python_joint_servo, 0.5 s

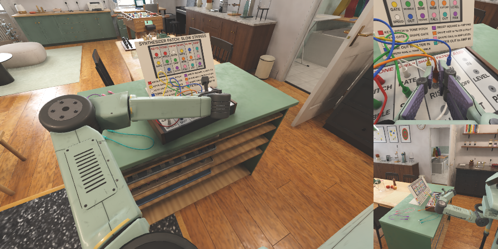R joints -19 104 89 122 141 86 -95, 733 -334 99, 87 -22 -45, -25 -97 0, 10. Torso joints 587. Base. Head -26 43. Camera 231 -36 472, 66 -32 -68, -44 -90 0
arm.servo_j([-0.324, 1.819, 1.554, 2.134, 2.462, 1.496, -1.666])
arm.gripper.move(0.010)
torso.move(0.587)
base.move(0.000, 0.000, 0.000)
head.move(-0.451, 0.747)

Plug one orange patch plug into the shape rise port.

arm.servo_j([-0.326, 1.818, 1.548, 2.162, 2.439, 1.517, -1.674])
arm.gripper.move(0.000)
